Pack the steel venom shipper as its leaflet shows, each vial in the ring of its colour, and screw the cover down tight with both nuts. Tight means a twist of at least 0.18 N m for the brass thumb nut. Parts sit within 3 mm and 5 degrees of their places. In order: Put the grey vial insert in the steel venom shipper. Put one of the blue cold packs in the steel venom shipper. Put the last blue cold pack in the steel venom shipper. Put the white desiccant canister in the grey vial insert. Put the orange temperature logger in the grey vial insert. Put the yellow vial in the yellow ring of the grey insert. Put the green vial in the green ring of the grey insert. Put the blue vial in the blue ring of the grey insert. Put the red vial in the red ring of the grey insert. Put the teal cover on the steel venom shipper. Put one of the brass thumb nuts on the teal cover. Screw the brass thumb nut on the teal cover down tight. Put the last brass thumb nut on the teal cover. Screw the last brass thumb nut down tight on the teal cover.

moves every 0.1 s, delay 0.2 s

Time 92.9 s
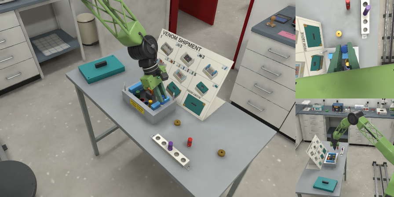C543 R514671430534590472436501423016e420526435

R471517534500508500500
R479523523500506501500
R489525511
R496524504500501500500
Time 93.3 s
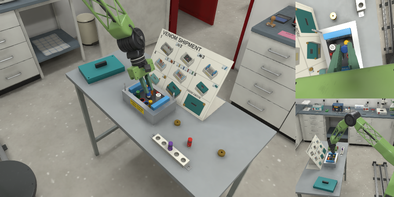C543 R500676446530590468426501432016e416524449

R499516501
R500508500
R500502500
hold
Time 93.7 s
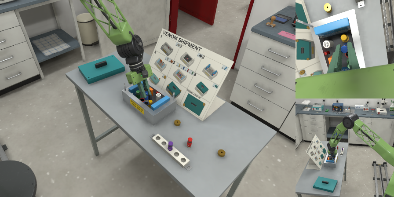C543 R498684448529590467425500434016e418530452

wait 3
R500501500
R500502500
R500505499500500501500
R499508499
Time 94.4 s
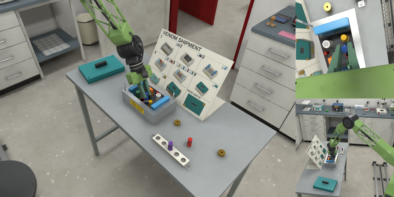C543 R498684448530590467425501434016e419531452

R499510500
R500511500
R500511500
R500511500
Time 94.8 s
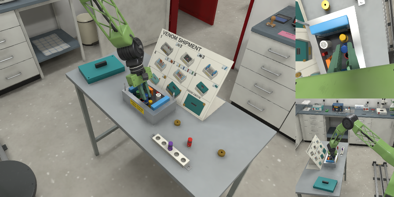C543 R498687448529590467425500434016e420533452

R500508500
R500504500
hold
hold
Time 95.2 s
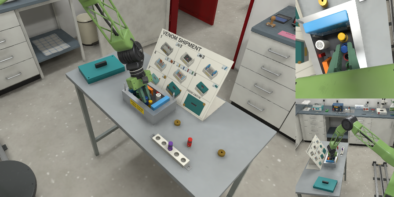C543 R498692448529590467425500434016e422536453

hold
R500500500500500500514
R500500500500500500506
hold
hold
